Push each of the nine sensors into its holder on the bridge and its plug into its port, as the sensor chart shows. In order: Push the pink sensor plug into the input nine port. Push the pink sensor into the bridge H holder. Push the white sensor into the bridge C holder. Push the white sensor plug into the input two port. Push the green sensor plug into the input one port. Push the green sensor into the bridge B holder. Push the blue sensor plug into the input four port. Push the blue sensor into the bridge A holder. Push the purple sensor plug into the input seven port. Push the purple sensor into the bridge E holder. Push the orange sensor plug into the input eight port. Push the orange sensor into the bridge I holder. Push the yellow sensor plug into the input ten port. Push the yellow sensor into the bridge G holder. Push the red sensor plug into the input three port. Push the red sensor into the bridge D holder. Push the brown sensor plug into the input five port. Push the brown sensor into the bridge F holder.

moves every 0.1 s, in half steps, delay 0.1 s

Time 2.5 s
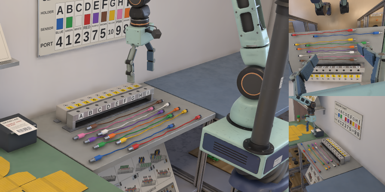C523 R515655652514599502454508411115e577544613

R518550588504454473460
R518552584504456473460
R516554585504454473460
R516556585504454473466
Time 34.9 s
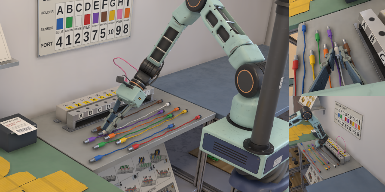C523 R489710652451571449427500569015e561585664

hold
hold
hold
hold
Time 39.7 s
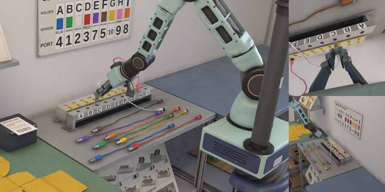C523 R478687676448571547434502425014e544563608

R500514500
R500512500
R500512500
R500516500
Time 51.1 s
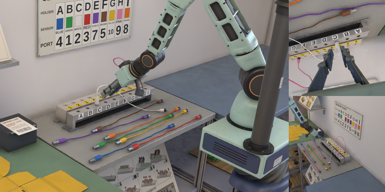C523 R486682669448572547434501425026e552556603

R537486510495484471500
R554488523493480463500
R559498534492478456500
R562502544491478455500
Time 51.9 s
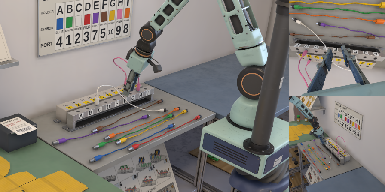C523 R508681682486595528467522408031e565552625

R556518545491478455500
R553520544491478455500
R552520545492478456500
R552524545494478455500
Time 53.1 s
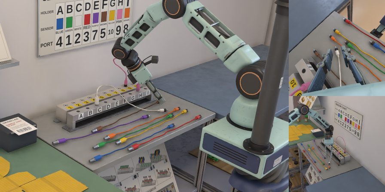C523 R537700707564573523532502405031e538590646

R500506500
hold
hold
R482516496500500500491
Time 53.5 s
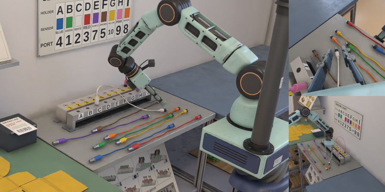C523 R538702707566571525535500406031e537591645

R465530494
R465534494
R475528495
R487520498
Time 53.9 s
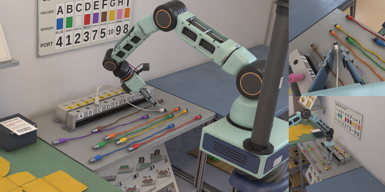C523 R532707706566571525535500406022e534598646

R496514500
R515508506
R532502512
R540502515
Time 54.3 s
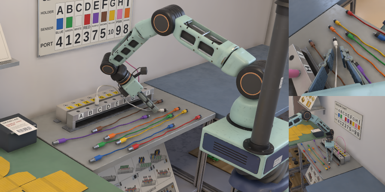C523 R533710707566571525535500406022e534599647

R537504514
R521504509
R506504503
R500504500
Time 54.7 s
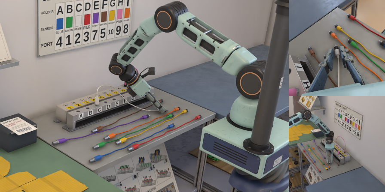C523 R539711709566571525535500406022e536598648

hold
R500502500500502500478
hold
hold
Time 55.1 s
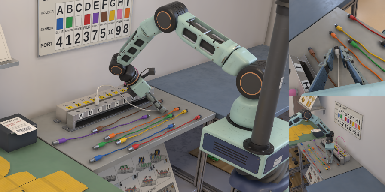C523 R539711709567571524534500406016e535599648

hold
hold
hold
hold
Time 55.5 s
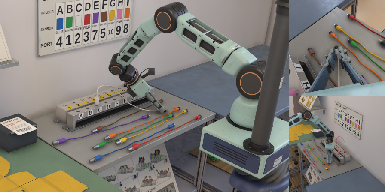C523 R539711709567571524534500406012e535599648

hold
R490478478504508516500
R480456454507516530500
R469436435510520540500
R458432427509524543500
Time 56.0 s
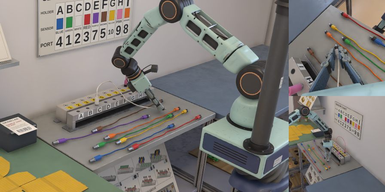C523 R536705703557579523527509404012e538589645

R448432426509526543500
R442436427509526543500
R434438429508524544500
R432442432508524544500
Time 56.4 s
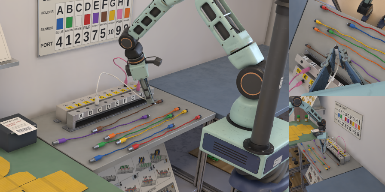C523 R524690686532592522503522403012e550566633

R425448436509526543500
R419454439510524544500
R415458444510524544500
R411462448509524545500
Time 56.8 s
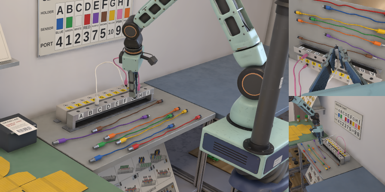C523 R505678671501596527474527407012e561552618

R402470457509524545500
R397480465510524544500
R391492479510524544500
R390506494513524545500
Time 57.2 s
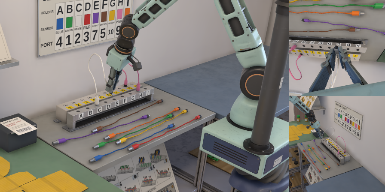C523 R483674663476590536449520416012e558552608

R392524515513524545500
R399536532513522545500
R416546550510518540500
R430552560510514531500
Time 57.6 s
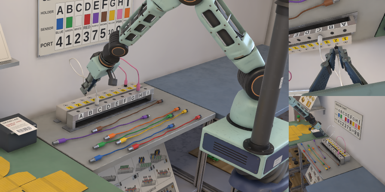C523 R461681669456576549431507428012e539567593

R455546556507508517500
R474534541
R491516525
hold
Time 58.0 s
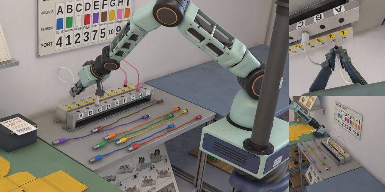C523 R454688678453571552428503431012e531577593

R501502502
hold
hold
hold
R505508504500502500500
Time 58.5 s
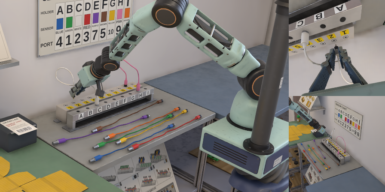C523 R454689678453571552428504430012e530578594

R506516506
R504518503
R503516501
R502514499
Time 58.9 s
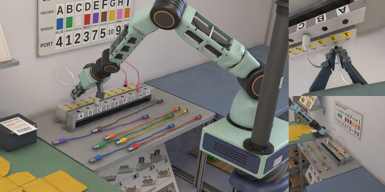C523 R455692679453571553428503431012e528581593

R500512500
R500512500
R502516499
R502520499
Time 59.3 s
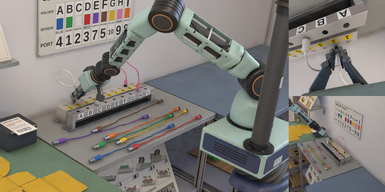C523 R455694679453570553428503431012e527583592

R502524499
R502528499
R502532499
hold
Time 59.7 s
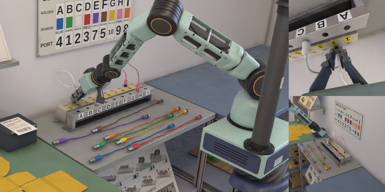C523 R455695679452569553428503431013e526585591

hold
R502514499
R503506501
R503500501
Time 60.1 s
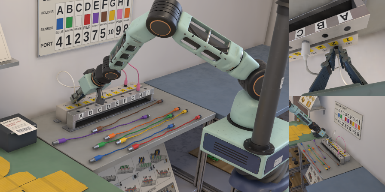C523 R455695679452569554428503431012e526585591

R503496501
R502494499
hold
hold
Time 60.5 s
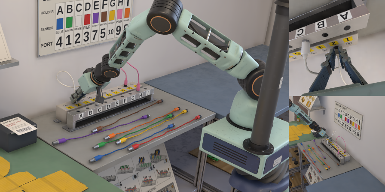C523 R455695679453571553428503431012e527583593

R502498499
hold
hold
hold
R500500500
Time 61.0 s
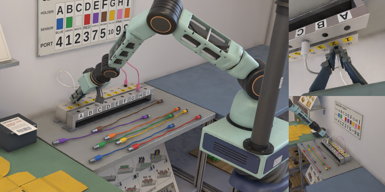C523 R455695679453571553428503431012e527584593

hold
hold
hold
R500500500500500500511
hold
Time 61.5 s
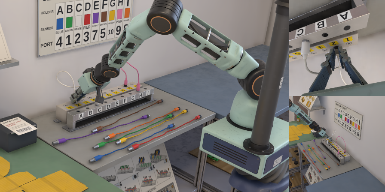C523 R455695679453571553428503431014e527584593

hold
hold
R500496500
R502482499
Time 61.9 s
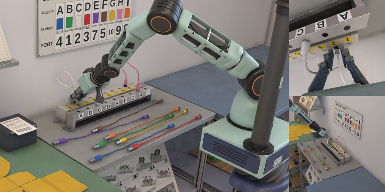C523 R455695679453571553428504431024e527584593

R505466497
R510452490
R518442479
R533434464
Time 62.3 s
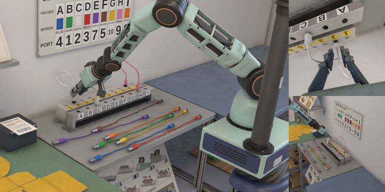C523 R457687678453571553428503431024e530578593

R542426452
R550424446
R548432449
R527462470
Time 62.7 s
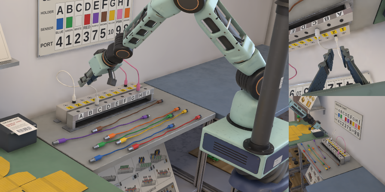C523 R467669666453571553428503431024e547561583

hold
R498502501
hold
hold
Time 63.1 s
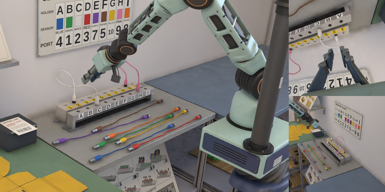C523 R468668665453571553428504431024e549560582

R502500499499498498507
R523494497500490487500
R547490495501480472500
R568496504501474463500
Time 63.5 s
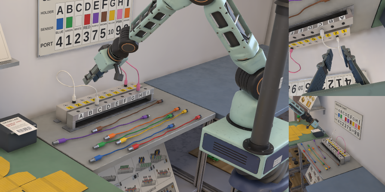C523 R472667664456574550432509427031e551558584

R581506515500470457500
R586512524499468455500
R585514527499466455500
R580520527499468455500
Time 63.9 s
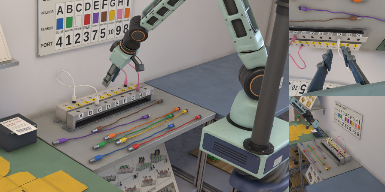C523 R491669668472587541460528413031e565548605

R580524530499468455500
R577526529499468455500
R576528532501468456500
R574530533501468456500
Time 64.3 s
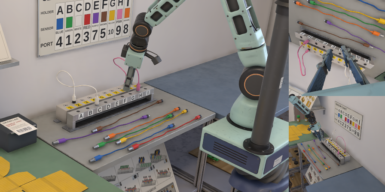C523 R508674675493593537493536407031e567549613

R574532533501470456500
R573532533501470456500
R570534533500468454500
R567536532500468457500
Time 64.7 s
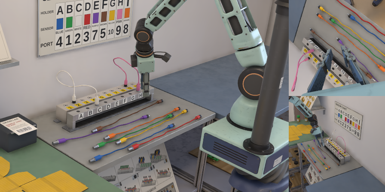C523 R522680681512592537523534409031e563551617

R570540533501468456500
R567542532501470456500
R564546529501470456500
R558552528501468456500
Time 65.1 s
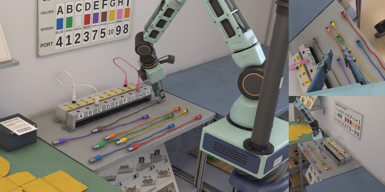C523 R539691689534583543557518420031e552560623

R552554524502468458500
R534546516502474465500
R515536508501480472500
R506522503500488484500
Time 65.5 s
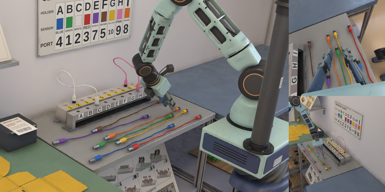C523 R547701693546572552575500434031e540572624

hold
hold
R499498498501500502500
hold
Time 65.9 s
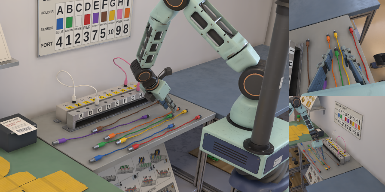C523 R547702693546571553576499435031e539573624

R500500500
R501504502500500500491
R502516508
R504526516500502500500
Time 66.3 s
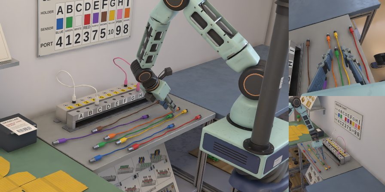C523 R547703693546571553576499435024e538574625

R504530516
R502528512503502501500
R500522504
R498518501
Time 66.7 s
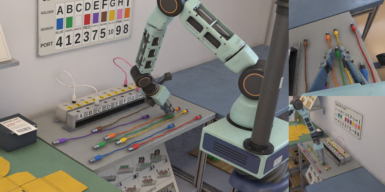C523 R548708696547570553575500434022e535579627

R500512500
R500508500
hold
hold
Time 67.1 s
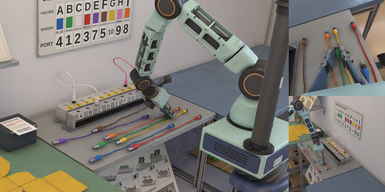C523 R548710696547570553575500434022e533581627

R500504500498500501478
hold
hold
hold
hold
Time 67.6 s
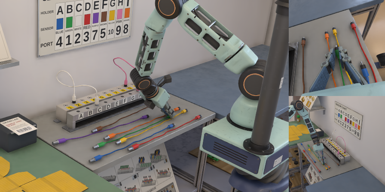C523 R548710696547570553575499434013e534581627

hold
R496504502
hold
hold
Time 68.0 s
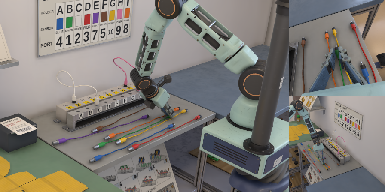C523 R548710696548570553575499434012e534581627

hold
hold
hold
hold
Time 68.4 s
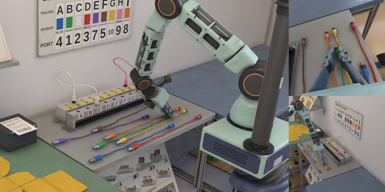C523 R548710696548570553575499434012e534581627

R495472498500512521500
R489440497498528542500
R480414488495538555500
R462410480496542559500
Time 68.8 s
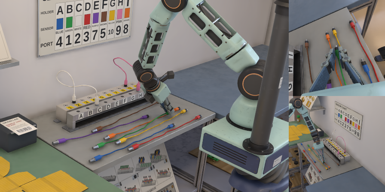C523 R546702695539580547564513424012e547566628

R444416471496542559500
R432424466496544559500
R424434464494544560500
R418442462494542560500
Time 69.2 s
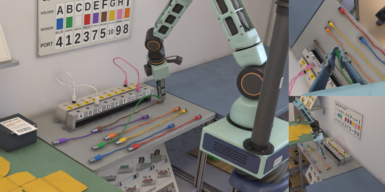C523 R534684689513592536526532409012e567551623

R413450461495542562500
R407458459495544562500
R403464459495544562500
R406472460496540559500
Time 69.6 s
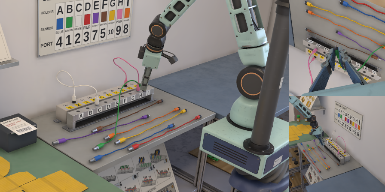C523 R514674680481592534479530407012e574546616

R415480464496536552500
R421488468497532545500
R423492471498528542500
R410492472499526539500
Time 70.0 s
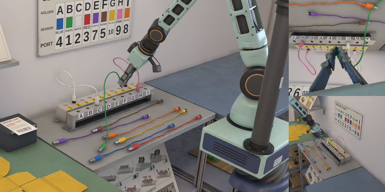C523 R498670674460583539449516415012e570546608

R398496471498524535500
R390506473500514521500
R390516478
R396530488
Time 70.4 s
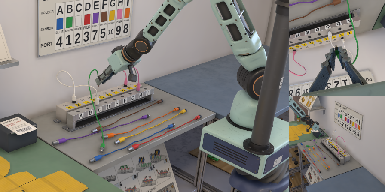C523 R476670668449572546434501425012e555554594

R402544499
R415562512
R435572519
R461562521
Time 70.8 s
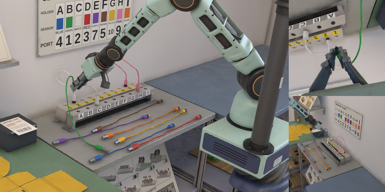C523 R453681668449572547434501425012e535571595

R481546519
R495524512
R500508504
hold
